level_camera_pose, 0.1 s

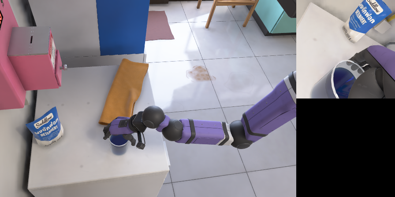R -28 923 445, 1 100 0, -97 1 22, 93, tips 15 -10 122, 21 104 119, 4 105 123, -13 105 119, -28 101 98. Base. Camera 1009, 8 81 58, 100 -9 0
R493731361501600500403501522093t500500500i500500500m500500500r500500500l500500500 B500500500

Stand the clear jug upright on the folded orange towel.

R493731361500600500403500522093
